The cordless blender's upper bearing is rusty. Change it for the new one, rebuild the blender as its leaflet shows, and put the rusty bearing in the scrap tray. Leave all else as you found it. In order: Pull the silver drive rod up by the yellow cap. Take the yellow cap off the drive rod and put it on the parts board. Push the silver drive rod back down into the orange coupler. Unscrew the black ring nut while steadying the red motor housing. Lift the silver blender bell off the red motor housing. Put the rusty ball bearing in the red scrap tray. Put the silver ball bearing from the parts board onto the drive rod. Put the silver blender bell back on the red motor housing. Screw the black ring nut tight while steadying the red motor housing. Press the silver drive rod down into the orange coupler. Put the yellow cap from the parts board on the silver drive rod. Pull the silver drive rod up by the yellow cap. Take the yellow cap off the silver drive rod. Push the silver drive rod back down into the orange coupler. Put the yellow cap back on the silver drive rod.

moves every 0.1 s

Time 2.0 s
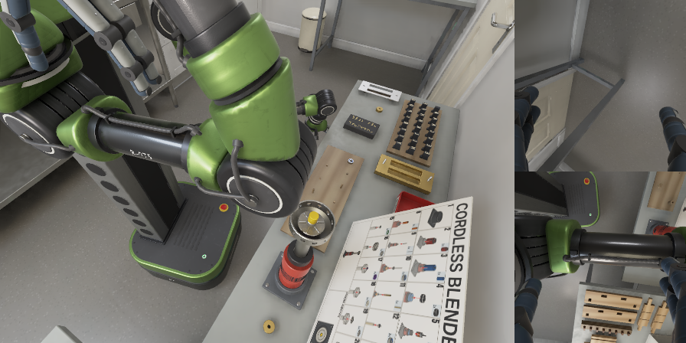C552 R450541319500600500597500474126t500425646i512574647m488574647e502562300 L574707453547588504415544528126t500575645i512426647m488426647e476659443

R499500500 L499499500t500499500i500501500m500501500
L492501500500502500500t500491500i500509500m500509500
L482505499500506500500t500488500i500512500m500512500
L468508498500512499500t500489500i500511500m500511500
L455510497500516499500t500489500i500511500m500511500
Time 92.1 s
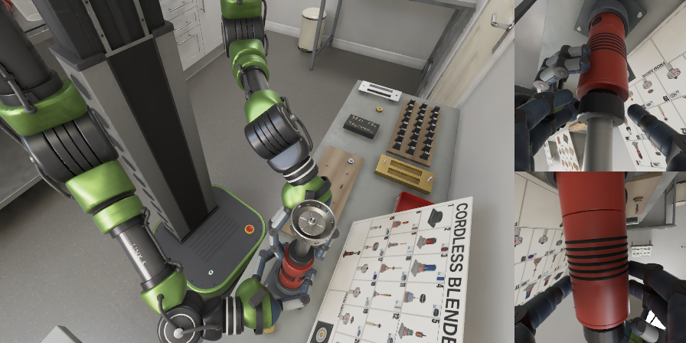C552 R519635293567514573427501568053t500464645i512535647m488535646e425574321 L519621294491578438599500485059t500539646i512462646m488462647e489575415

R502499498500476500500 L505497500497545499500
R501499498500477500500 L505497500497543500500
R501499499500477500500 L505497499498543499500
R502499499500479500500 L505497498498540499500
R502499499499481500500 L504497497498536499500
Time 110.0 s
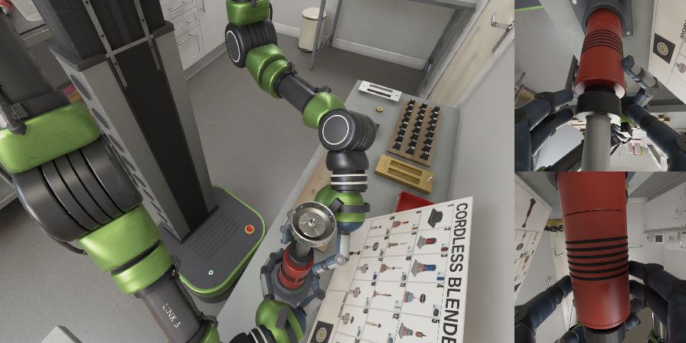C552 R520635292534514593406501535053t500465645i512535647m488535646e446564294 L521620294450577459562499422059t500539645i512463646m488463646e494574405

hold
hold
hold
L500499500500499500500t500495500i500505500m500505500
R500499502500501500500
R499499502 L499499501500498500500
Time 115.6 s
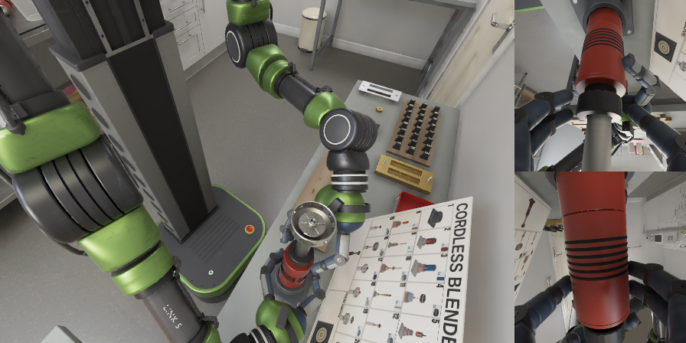C552 R519635292534513593406500534053t500464645i512535646m488535646e447564293 L520620294450577460562499421059t500539645i512463646m488463646e494574405

L499499501
hold
Lt500495500i500505500m500505500
L499500501500499500500
L499499501500498500500
R499499502499501500500 L499499502500497500500t500495500i500505500m500505500
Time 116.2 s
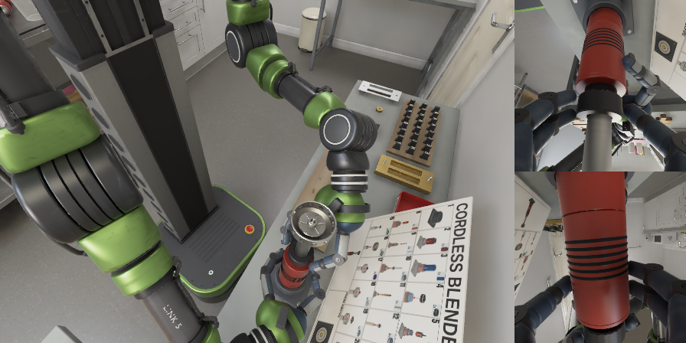C552 R519635292534513593406501534053t500464645i512535646m488535646e447564293 L520620294450577460562499421050t500534645i512467646m488467646e494574405

Li500505500m500505500
L500499501500498500500t500496500i500505500
R499499502500502500500 L500499501500496500500t500496500i500505500m500504500
R499499502500504500500 L500499501500492500500t500499500i500501500m500501500
R499500502500508500500 L499500502500485500500t500493499i500506499m500506499
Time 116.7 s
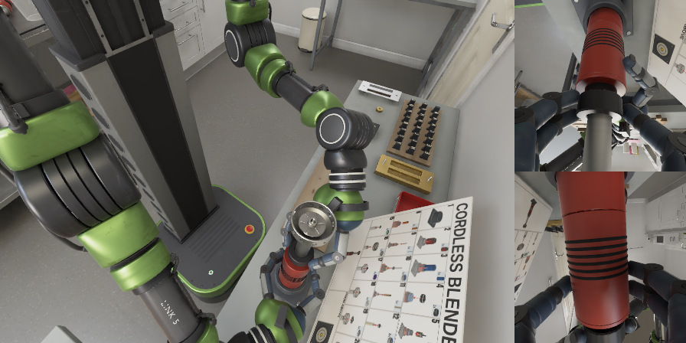C552 R519635292536514592407501536053t500464645i512535646m488535646e445566296 L520620294452577457566499425043t500531645i512470647m488471647e493574406

R498499502500513500500 L497500503500476500500t500487496i500511497m500511497
R497499502500517500500 L496500504500469500500t500484496i500513497m500513497
R497499502500519500500 L496500503500465500500t500484496i500514497m500513497
R497499502500520500500 L496500503500463499500t500484496
R498499502500520500500 L497500502499462499500
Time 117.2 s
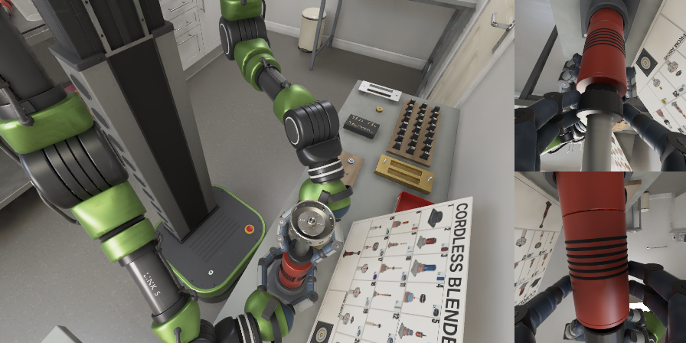C552 R519635293554515583416500554053t500464645i512535646m488535646e434572309 L520620294472577443590500456040t500529645i512471646m488472646e489575415

R498499502500520500500 L497500501499462499500
R499499502500520499500 L497500501499462499500
R499499503500520499500 L497499501499462500500
R498499503500520499500 L497499501500462500500
R498499503501520500500 L497499500500462500500
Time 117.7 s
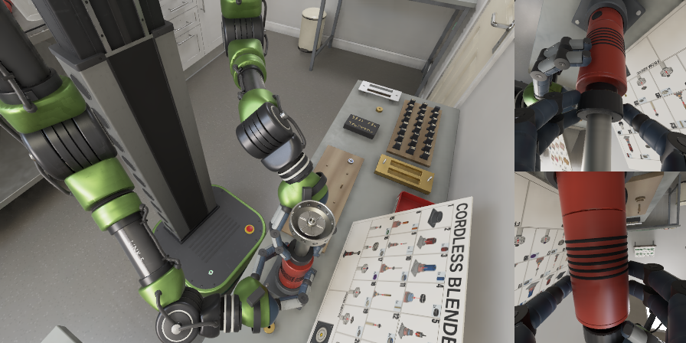C552 R519635293574514566433501574053t500464645i512535646m488535646e423575323 L519620294504577436600499506040t500529645i512471646m488472646e489575415

R498499503500520500500 L496499500500462499500
R498499503500520500500 L496499500500462499500
R498499503500520500500 L496499500500462500500
R498499504500520499500 L496500499500462500500
R499499504500520499500 L496500499501462500500
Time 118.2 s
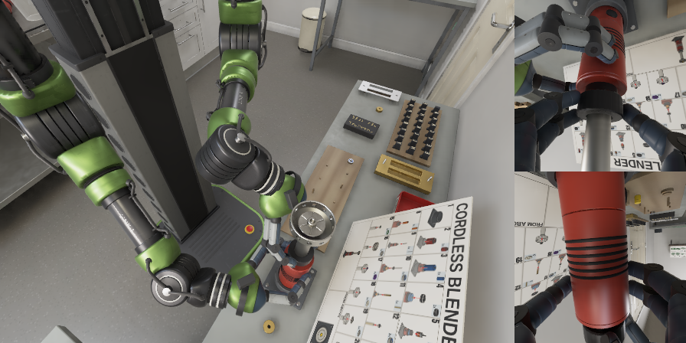C552 R519635293589514544455501589053t500464645i512535646m488535646e414574334 L519619294536576446583499555040t500529645i512471646m488472646e489574401

R499499504500519500500 L496499499501465500500
R499499503500516500500 L497499499501470500500
R499500503500512500500 L497499500501477500500
hold
hold
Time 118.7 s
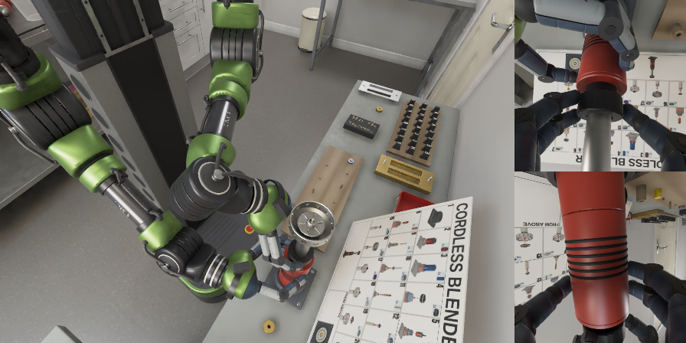C552 R518635293596514525474501597053t500464645i512535646m488535646e407573338 L519619294554576464556498583041t500530645i512471646m488472646e487570385

hold
L499499501500499501500
hold
hold
R500499501500500500500 L499499501500501500500t500487497i500510498m500509498
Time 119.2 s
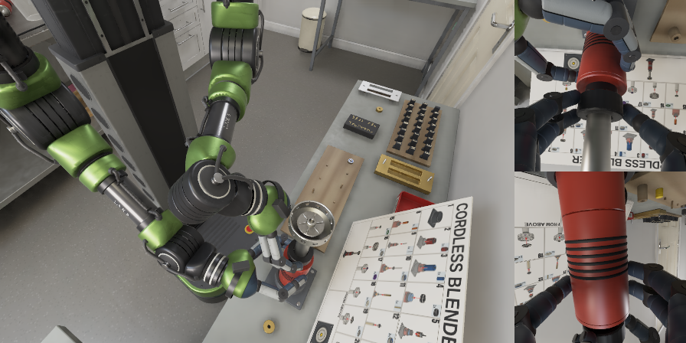C552 R518635293596514525475501597053t500464645i512535646m488534646e406573338 L519619294554577466555499584041t500530645i512471646m488472646e487570384

R500499501500499500500 L500499501500503500500t500495499i500504499m500504499
R500499500500495500500 L500499502500511500500t500501500i500499500m500499500
R501499500500490500500 L501500503500520500500t500502500i500498500m500498500
R501499499500483500500 L502500504500533500500t500503500i500497500m500496500
R502499498500477500500 L503500504500544500500t500503500i500496500m500495500
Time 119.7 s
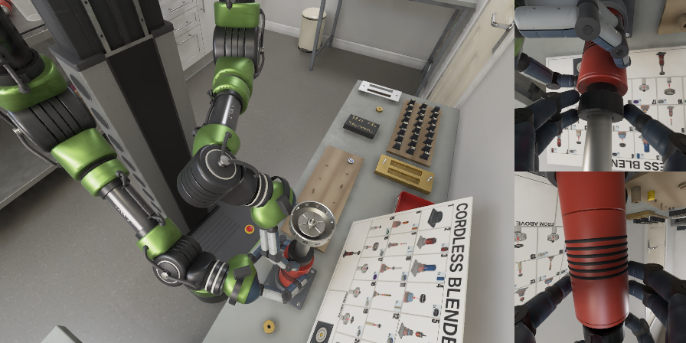C552 R519635293592514536464501593053t500464645i512535646m488534646e409574337 L519620294544577454573499568047t500533645i512469646m488470646e488572392

R502499498500473500500 L504499504500551500500t500507500i500493500m500492500
R502499497500472501500 L504499504499555500500
R501500498500471501500 L504499504499556500500t500504500
R502500498500471501500 L504499503499556500500t500501500
R502500498500472501500t500516497 L504498502498553499500
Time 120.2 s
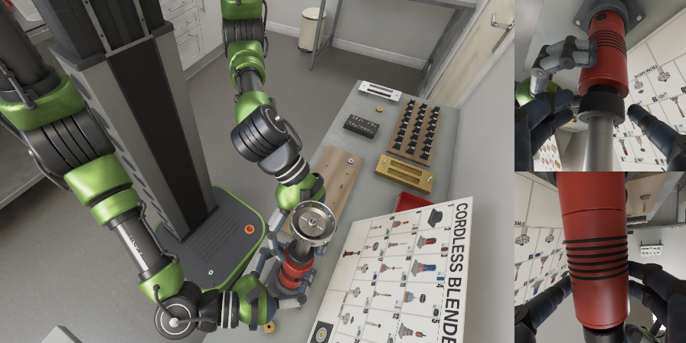C552 R519635293573514567432501573051t500465645i512534646m488534646e423575324 L519620294499578438600500500059t500539645i512463646m488463646e489575413

R502500498500474500500 L505498501497550499500
R502500498500475500500 L505497500497546499500
R502500499500476500500 L506497500497544500500
R502500499499477500500 L506497499498543500500
R502500500499479500500 L505497498498540499500
